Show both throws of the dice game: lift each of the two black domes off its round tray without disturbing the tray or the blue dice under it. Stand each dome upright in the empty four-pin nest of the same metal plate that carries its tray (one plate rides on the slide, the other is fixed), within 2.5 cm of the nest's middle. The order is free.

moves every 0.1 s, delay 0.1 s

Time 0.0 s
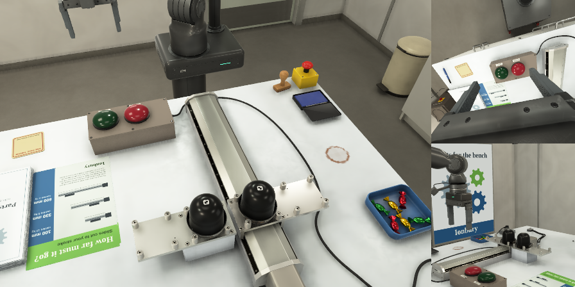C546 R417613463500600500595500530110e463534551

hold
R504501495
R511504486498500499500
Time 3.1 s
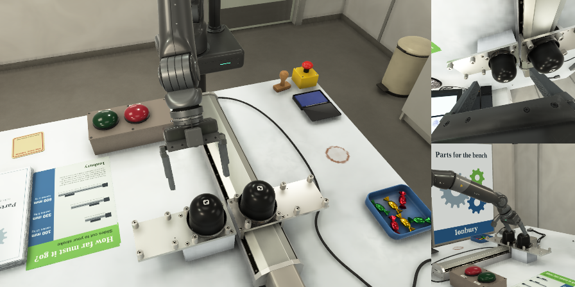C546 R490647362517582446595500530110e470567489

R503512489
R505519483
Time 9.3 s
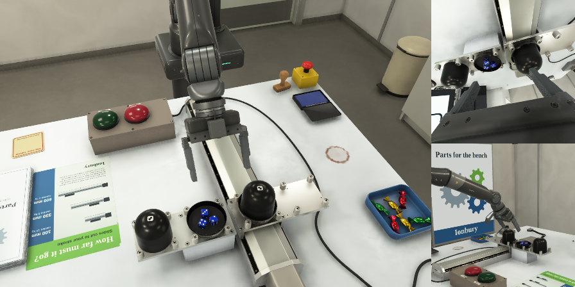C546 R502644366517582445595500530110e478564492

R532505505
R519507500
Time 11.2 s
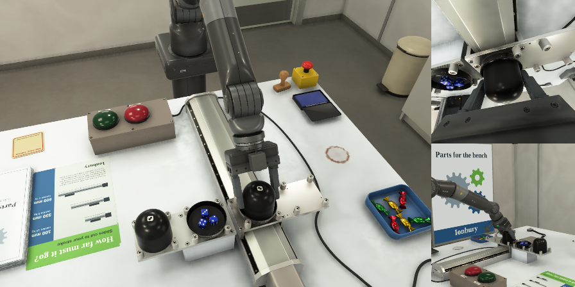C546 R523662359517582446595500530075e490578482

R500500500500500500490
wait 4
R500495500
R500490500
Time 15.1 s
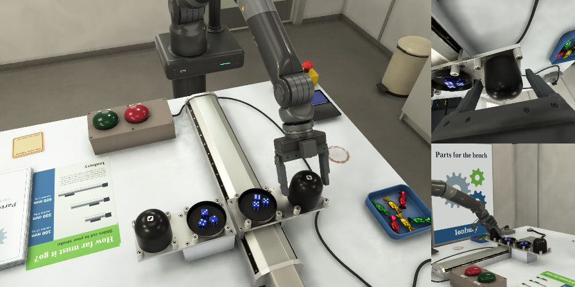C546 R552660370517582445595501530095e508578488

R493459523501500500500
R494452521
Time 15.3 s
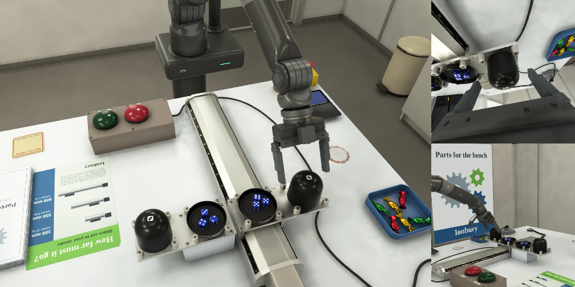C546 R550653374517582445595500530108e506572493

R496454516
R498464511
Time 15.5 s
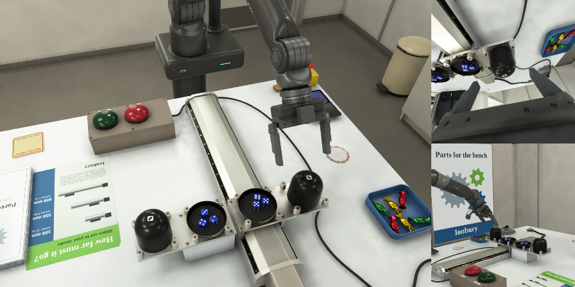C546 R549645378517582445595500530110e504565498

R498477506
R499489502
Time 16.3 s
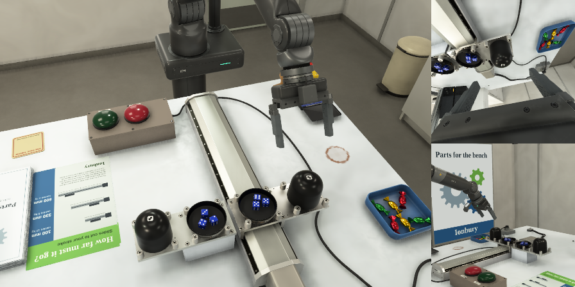C546 R548634381517582446595500530110e502560503

hold
hold
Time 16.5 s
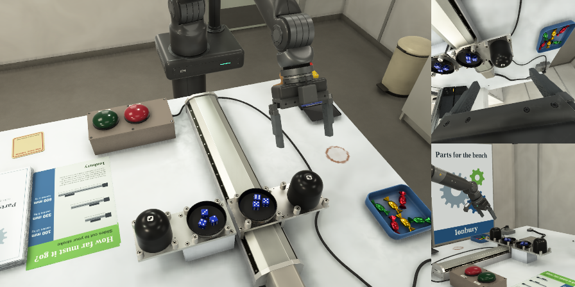C546 R548634381517582446595500530110e502560503

hold
hold
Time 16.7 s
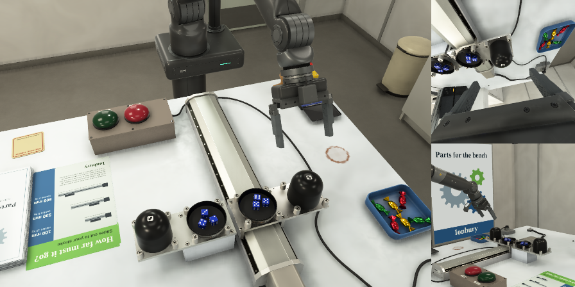C546 R548634381517582446595500530110e502560503

done
